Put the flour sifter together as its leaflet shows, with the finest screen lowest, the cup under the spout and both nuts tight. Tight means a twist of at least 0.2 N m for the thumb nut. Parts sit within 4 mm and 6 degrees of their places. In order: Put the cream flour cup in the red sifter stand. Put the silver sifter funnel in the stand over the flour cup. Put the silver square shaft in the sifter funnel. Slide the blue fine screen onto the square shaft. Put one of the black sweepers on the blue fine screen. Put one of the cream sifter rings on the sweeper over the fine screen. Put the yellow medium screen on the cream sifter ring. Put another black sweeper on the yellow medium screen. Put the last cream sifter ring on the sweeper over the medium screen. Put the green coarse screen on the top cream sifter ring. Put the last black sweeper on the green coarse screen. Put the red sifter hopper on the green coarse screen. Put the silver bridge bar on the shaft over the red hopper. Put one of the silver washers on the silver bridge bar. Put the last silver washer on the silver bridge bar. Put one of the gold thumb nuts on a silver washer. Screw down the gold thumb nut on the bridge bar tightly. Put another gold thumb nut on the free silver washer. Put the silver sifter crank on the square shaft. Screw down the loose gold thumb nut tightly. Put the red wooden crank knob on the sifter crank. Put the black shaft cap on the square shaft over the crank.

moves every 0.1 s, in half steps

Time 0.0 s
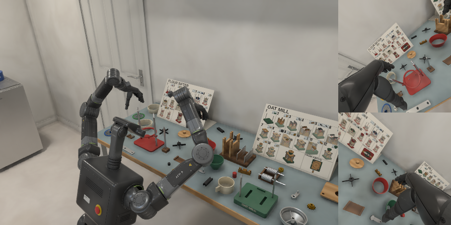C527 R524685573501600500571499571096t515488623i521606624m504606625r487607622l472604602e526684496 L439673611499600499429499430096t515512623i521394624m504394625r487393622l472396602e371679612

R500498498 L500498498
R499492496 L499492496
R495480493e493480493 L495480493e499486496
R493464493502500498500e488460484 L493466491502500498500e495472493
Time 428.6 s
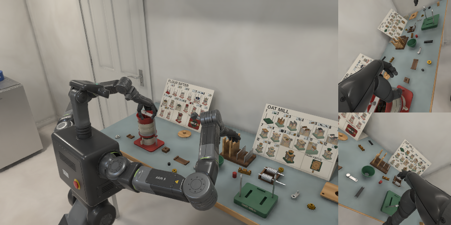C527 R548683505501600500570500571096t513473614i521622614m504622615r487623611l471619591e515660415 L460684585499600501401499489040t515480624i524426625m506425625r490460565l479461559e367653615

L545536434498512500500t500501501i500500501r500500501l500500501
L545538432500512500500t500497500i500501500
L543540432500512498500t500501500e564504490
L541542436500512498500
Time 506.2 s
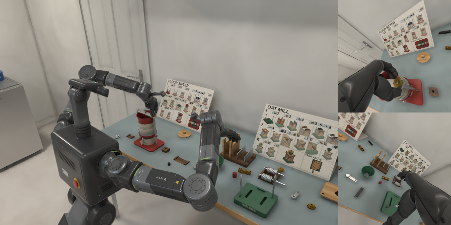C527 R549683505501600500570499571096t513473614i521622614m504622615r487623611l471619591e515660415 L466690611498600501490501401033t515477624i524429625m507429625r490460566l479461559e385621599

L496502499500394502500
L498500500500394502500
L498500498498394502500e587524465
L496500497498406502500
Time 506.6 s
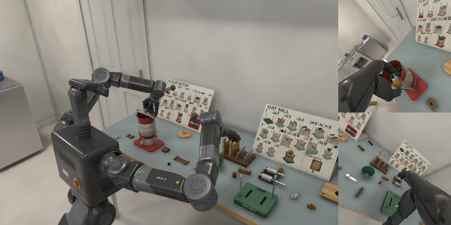C527 R549683505501600500570499571096t513473614i521622614m504622615r487623611l471619591e515660415 L466690612497600499561501421033t515477624i524429625m507429625r490460566l479461559e404623591

L496500497500422500500
L496500497500440500500
L496500499500456500500
L496500499500476500500
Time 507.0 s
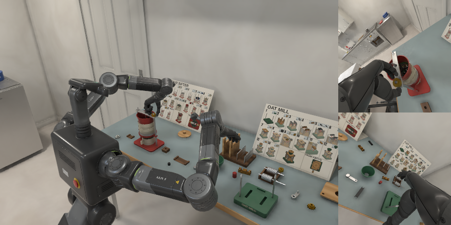C527 R549683505501600500570499571096t513473614i521622614m504622615r487623611l471619591e515660415 L466690611498600499587501451033t515477624i524429625m507429625r490460566l479461559e413629589

hold
hold
L498496500498500500500t500499500i500501500m500502500
L498498500t500496500i500505500m500505500
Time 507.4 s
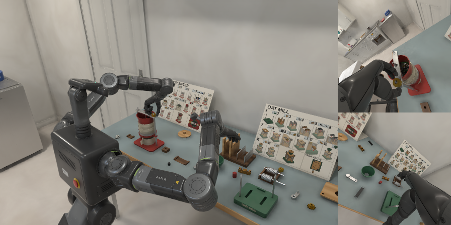C527 R549683505501600500570499571096t513473614i521622614m504622615r487623611l471619591e515660415 L466690611498600498588501452032t515477624i524429625m506430625r490460566l479461559e414630589

hold
Lt500496500i500505500m500505500
Lt500497500i500505500m500505500
Lt500497500i500505500m500505500
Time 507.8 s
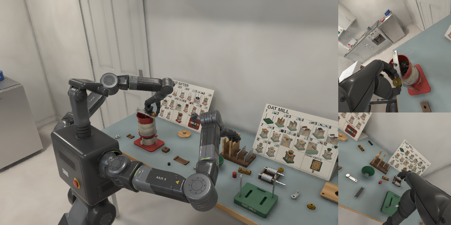C527 R549683505501600500570499571096t513473614i521622614m504622615r487623611l471619591e515660415 L466690611498600498588501452023t515473624i524436625m507435626r490460566l479461559e414630589

Lt500501500i500505500m500501500
L498498500500504500500t501492498i499503499m500504498
L498498498500508500500t502481494i498507497m499509496r500500497l500500497
L498498498500514500500t503475492i498510496m499512495l501500497e495488495
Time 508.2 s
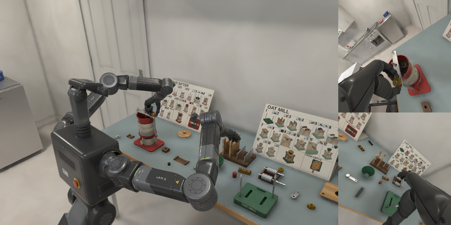C527 R549683505501600500570499571096t513473614i521622614m504622615r487623611l471619591e515660415 L466690611497600498586501449019t515471624i524437625m506436625r490460564l479461558e413630589

L496498499500518500500i498511496r500500497
L496496499500520498500t502477492i498512496m500512495r500500497l501499498
L496496501500522498500t502477492l500500498
L496498501500522500500t501476492r500500497l500500498
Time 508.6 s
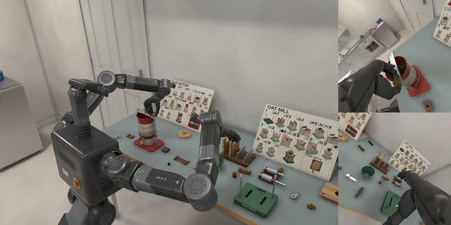C527 R549683505501600500570499571096t513473614i521622614m504622615r487623611l471619591e515660415 L466690611497600498577501436018t517471624i524437625m506438625r490460561l479460555e411627589

L498498502500522500500t500475491i498513496m499512495r500500497l500500498
L498498502500518500500l500499498
L498498502500514500500t498475490r500499497l500499498
hold
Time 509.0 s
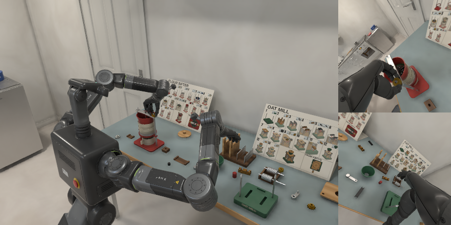C527 R549683505501600500570499571096t513473614i521622614m504622615r487623611l471619591e515660415 L466690611497600499569501428017t518470624i524437625m505438625r490460558l479460553e409626590

hold
L498496502500504500500t497476491r500499499l500499499
L498496502500508500500
L498498502500514498500
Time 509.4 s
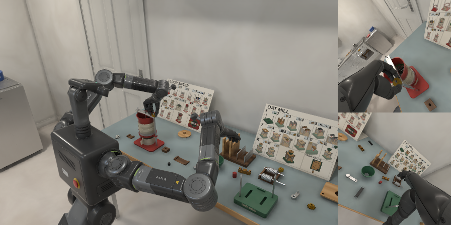C527 R549683505501600500570499571096t513473614i521622614m504622615r487623611l471619591e515660415 L466690611497600499566501425017t518470624i524437625m505438625r490459557l478459552e408625590

L498496502500518498500t496476491r500499499l500499499
L498496502500518500500
L498498502500518500500t494476491i498513495r500499499
L498498500500520500500
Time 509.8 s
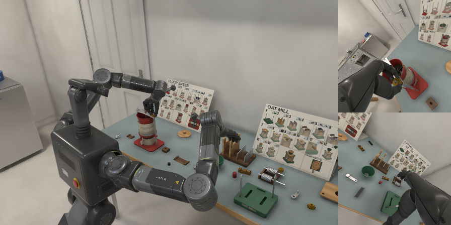C527 R549683505501600500570499571096t513473614i521622614m504622615r487623611l471619591e515660415 L466690611497600499556501417017t519470624i524437625m505439625r490458556l478458551e406624591

L498496500500520500500e488488498
L498496500500516500500t493476490r499499500
L498496500500510498500
L498498502500506498500t492476491m501510495
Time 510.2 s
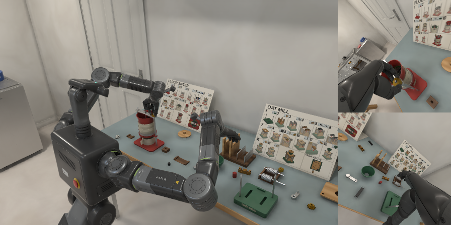C527 R549683505501600500570499571096t513473614i521622614m504622615r487623611l471619591e515660415 L466690611497600499549501413017t518470624i524437625m505439625r490457556l478458551e403623591

hold
hold
L498496502500506500500t491476490
L498496502500510500500
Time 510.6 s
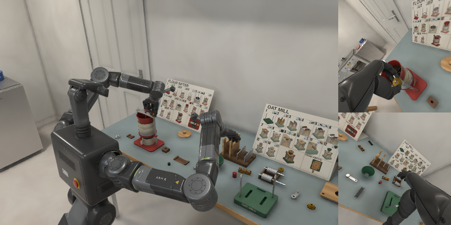C527 R549683505501600500570499571096t513473614i521622614m504622615r487623611l471619591e515660415 L466690611497600499546501411018t516470624i524437625m505438625r490457556l478458551e403623591

L498496502500514500500
L498496500500516500500
L498496500500518500500
L498498500500520498500
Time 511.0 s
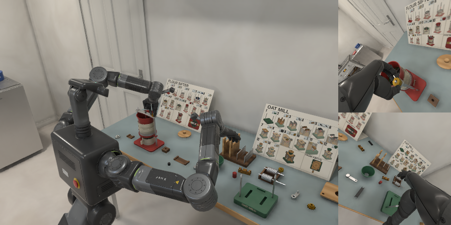C527 R549683505501600500570499571096t513473614i521622614m504622615r487623611l471619591e515660415 L466690611496600500537501407018t514470624i524437625m506438625r490457556l478458551e401622592

L498498502500520498500
L498496500500520500500
L498496500500516500500
L498498502500512500500
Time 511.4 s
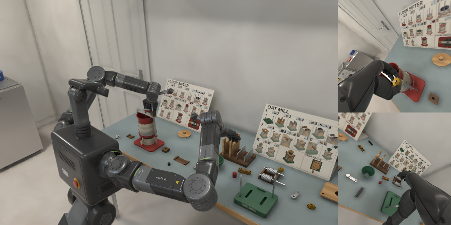C527 R549683505501600500570499571096t513473614i521622614m504622615r487623611l471619591e515660415 L466690611497600500526501403018t514470624i524437625m506438625r490457556l478458551e398622594

hold
L498496500500504500500
hold
hold
L498496502500508498500
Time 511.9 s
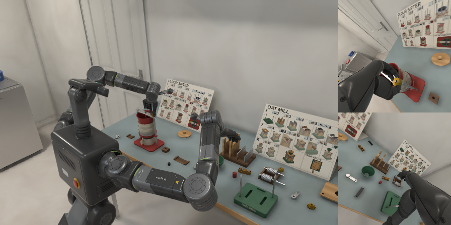C527 R549683505501600500570499571096t513473614i521622614m504622615r487623611l471619591e515660415 L466690611496600500524501403018t515470624i524437625m506438625r490457556l478458551e397622594

L498496502500514498500
L498496502500522500500
L498496502500528500500e479494507
L498496502500532500500
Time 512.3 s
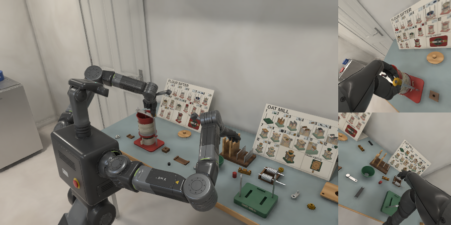C527 R549683505501600500570499571096t513473614i521622614m504622615r487623611l471619591e515660415 L466690611497600501509501400018t515471624i524437625m506438625r490457556l478458551e394621595

L498496500500532498500
L500496502500530498500
L502496500500530500500t501478492m500509496
L502496498500532500500t508481494i498516495m500509497
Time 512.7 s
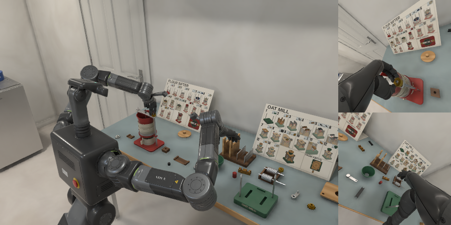C527 R548682505501600500570499571096t513473614i521622614m504622615r487623611l471619591e515660415 L465690612496600502488501401005t502460619i524438624m506443623r490457556l478458551e389621598

L503496496498530498500t514482494i498514496m500509496
L505496495498524498500t514483495i498514496m500509496
L505498493500518500500t513482494i497515495e488498502
L505498495500512500500t512481494i497516495m499508497
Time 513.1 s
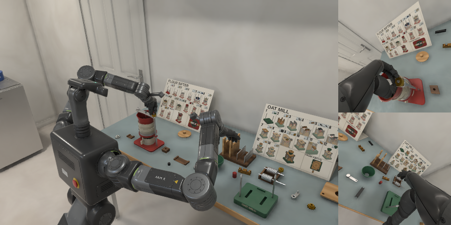C527 R548682505501600500570499571096t513473614i521622614m504622615r487623611l471619591e515660415 L465690612497600503473502404000t506456619i524439625m506448622r490457556l478458551e384622600

Lt512481493i497517494m499508496
Lt510488496m499508497
Lt510488496i497517494m499509496
hold
Lt509493499i497514496m499507497
L501502494t509497500i497512496m500506498
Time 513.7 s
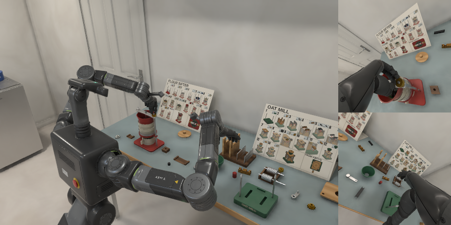C527 R548682505501600500570499571096t513473614i521622614m504622615r487623611l471619591e515660415 L465689612497600503472502404000t507452619i524440626m506447624r490457556l478458551e383622600

L499500496t509499501i498511496m500504498
L498496498t508502502i498510497m500503499
L499492496t508503502i499509497
L499488494t508503502i498507498m500502499
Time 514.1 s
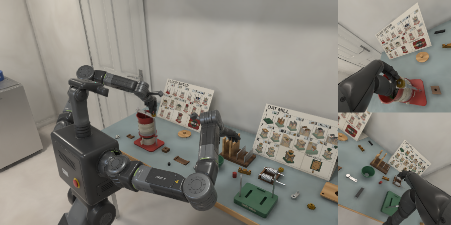C527 R549683506501600500570499571096t513473614i521622614m504622615r487623611l471619591e515660415 L464689613497600502471501404000t508455620i524441626m506447625r490457556l478458551e382622600

L499482494t508503502i499506498
L499480492i499507498
L499484494i500504499r500500501l501501501
Li500501500m500501500
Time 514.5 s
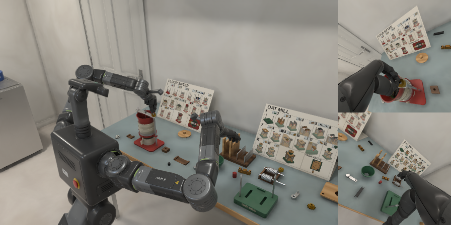C527 R549683505501600501571499571096t513473614i521622614m504622615r487623611l471619591e515660415 L465686612497600502471501404000t515458622i523448624m506448624r490457556l478458551e382621599

Lt500504502i500499501m500499501r501503510l501503509
Lt500501502i500502501m500502502
Lm500502501
Lt500504500i500495500m500494500l500500502
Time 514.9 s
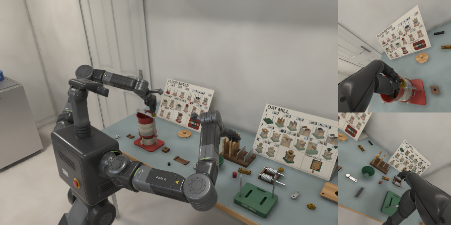C527 R549683505501600500570499571096t513473614i521622614m504622615r487623611l471619591e515660415 L464686612497600502471501404000t515460624i524448626m506449625r491460566l479461560e381621599

L498498498t500510500i500488500m500487500
L501498496t500515500i501481501m500482500
L503498496t500514500i500485500m500485500
L503500494
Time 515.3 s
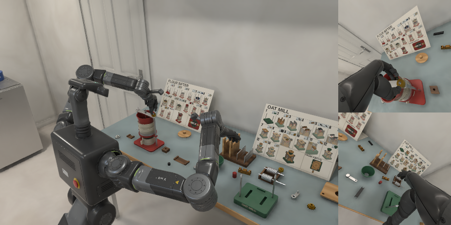C527 R549683505501600500570499571096t513473614i521622614m504622615r487623611l471619591e515660415 L465686612497600502471501404029t515475624i524430626m506430625r491460566l479461560e382621599

L501506496
L498512498t500502500
L496516501
L496516501
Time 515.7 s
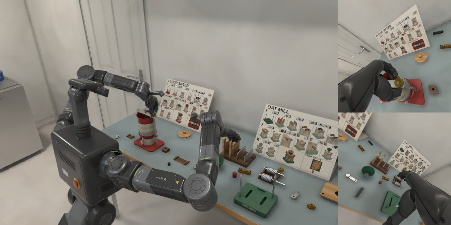C527 R549683505501600500570499571096t513473614i521622614m504622615r487623611l471619591e515660415 L465689611497600502471501404034t515478624i523429625m506428625r491460566l479461560e383622600

L496512499
L498508500
L498504500
hold
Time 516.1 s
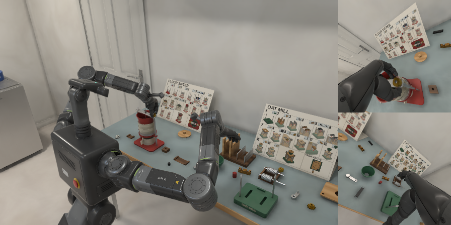C527 R549683505501600500570499571096t513473614i521622614m504622615r487623611l471619591e515660415 L466691611497600502471501404034t515478624i523429625m506428625r491460566l479461560e384623600

hold
Lt500497500i500502500m500502500
Lt500495500i500504500m500504500
Li500504500m500504500
Lt500496500i500504500m500504500
Lt500496500i500504500m500504500
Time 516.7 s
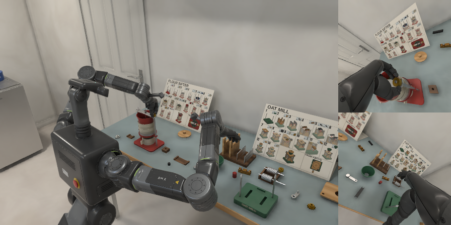C527 R549683505501600500570499571096t513473614i521622614m504622615r487623611l471619591e515660415 L466691611497600502471501404026t515473624i523433625m506432625r491460566l479461560e384623600

Lt500501500i500504500m500504500
Li500505500m500504500
Li501500500m500504500
Li500499500m500504500
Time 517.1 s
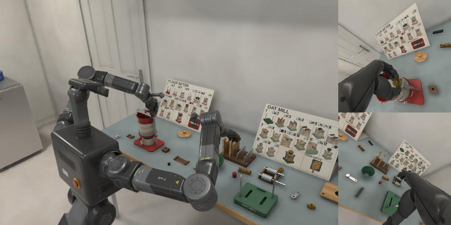C527 R549683505501600500570499571096t513473614i521622614m504622615r487623611l471619591e515660415 L466691611497600502471501404023t515474624i524436626m506437625r491460566l479461560e383623600

Lm500502500
Lt501493499i499505499m500502499r500500499l500500499
L496498499500504500500t501488497i499508498m500504497r500500497l500500497
L496498499500508500500t501491498i499506499m500504498l501500497e492496499
L496498499500514500500t501490498i499506499m500505498r500500497
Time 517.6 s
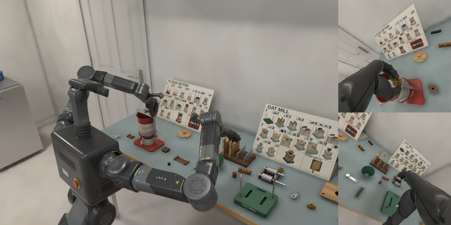C527 R549683505501600500570499571096t513473614i521622614m504622615r487623611l471619591e515660415 L466691611497600502468501405020t516472624i524437626m506438625r491460563l479461557e383622600

L498498500500516500500t500488497i499507498r500500497l501499497
L498498500498518498500i499508498m500506498
L498498500498518498500t500487496i499508497r500500497
L498498500500516500500t499484495i499509497m500507497r499500497l500500498
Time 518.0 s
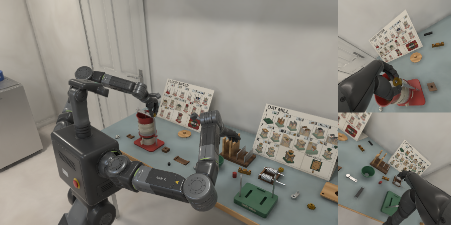C527 R549683505501600500570499571096t513473614i521622614m504622615r487623611l471619591e515660415 L465691611498600502456501410019t517472624i524437625m506439625r491460560l480460554e379624602

L498498500500512500500t499482495i499510497l500500498
L498498500500508500500i499511497m500507497r500499497l500500498
Lt497482494r500499498l500499498
hold
hold
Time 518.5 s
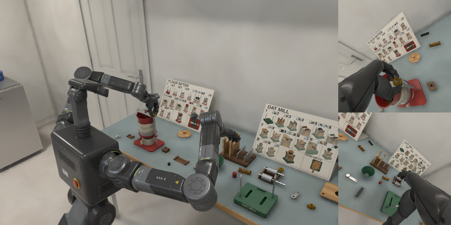C527 R549683505501600500570499571096t513473614i521622614m504622615r487623611l471619591e515660415 L465691611497600502452501412019t518472624i524437626m506439625r490459557l479459552e378624602

L498498500500504500500r500498499l500499499
L498498498500508500500
L498498498500514500500
L500498498500518500500
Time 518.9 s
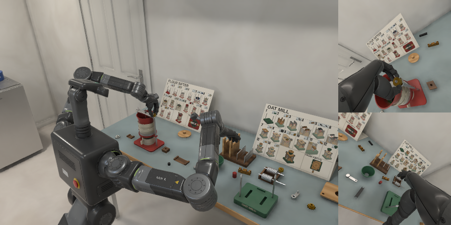C527 R549683505501600500570499571096t513473614i521622614m504622615r487623611l471619591e515660415 L465691611497600503448501414019t518472624i524437626m506439625r490458556l478458551e377625603

L500498498500522498500t495482494i498511496r499499500
L500498498500522498500
L500498498498518500500
L501498496500512500500e492498501
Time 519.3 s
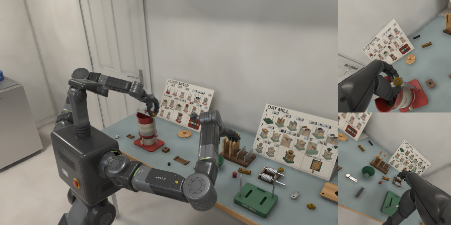C527 R548683505501600500570499571096t513473614i521622614m504622615r487623611l471619591e515660415 L465691612498600503438501422018t516471624i524436625m506440624r490457556l478458551e373627605

L501496496500508500500i498512496m500504498
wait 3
Lt498487496i499509497m500503499
Lt499496499i500503499m500501500
Lt500501500i500499500m500499500
Lt500501500i500499500m500499500
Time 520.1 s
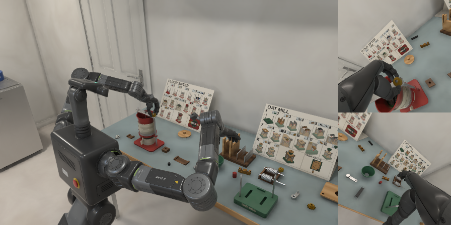C527 R548683505501600500570499571096t513473614i521622614m504622615r487623611l471619591e515660415 L465691612498600503435501424021t516473624i524435626m506439625r490457556l478458551e373626604

Lt500502500i500498500m500498500
Lt500502500i500498500m500498500
Lt500505500i500494500m500493500r500501501l500501501
Lt500507500i500493500m501488500r500500503
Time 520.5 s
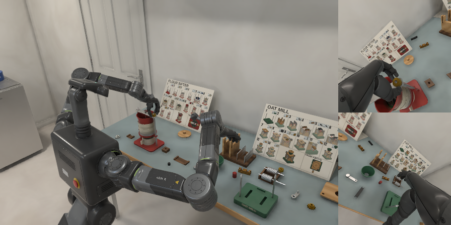C527 R549683505501600500570499571096t513473614i521622614m504622615r487623611l471619591e515660415 L466690611498600503435501424029t516476624i524430626m506434625r490457557l478459551e373626604

Lt499505500i500495500m501489500r500502506l501502505
Lm501495500r500501503l500501504
Lr500503504l501502504
Lr500501505l500501505
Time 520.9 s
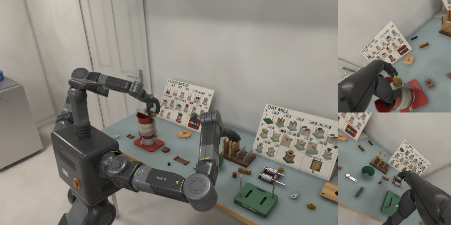C527 R549683505501600500570499571096t513473614i521622614m504622615r487623611l471619591e515660415 L466691611498600503435501424038t515480624i524427626m507426625r490460562l479461556e373626604

hold
Lr500500502
Lr500500501
hold
Re503510505 L498496500e498508500
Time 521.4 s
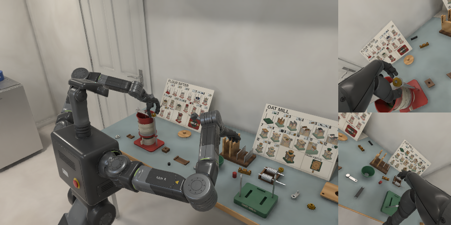C527 R549683505501600500570499571096t513473614i521622614m504622615r487623611l471619591e515660415 L465690611498600503435501424038t515480624i524427626m507427625r490460566l478461560e373626604

L498490500
L496480501
L498464502
L496464497500504500500
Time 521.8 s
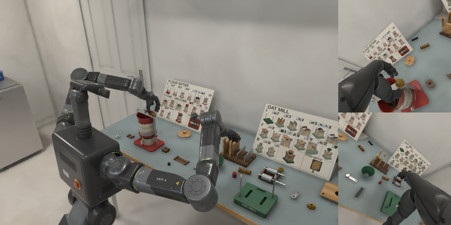C527 R549683505501600500570499571096t513473614i521622614m504622615r487623611l471619591e516661415 L466686611498600503435501424038t515480624i524427626m507427625r490460566l478461560e372626604

L499466494498512500500
L501472492498522500500
L504478490498528500500
L504482490498532500500
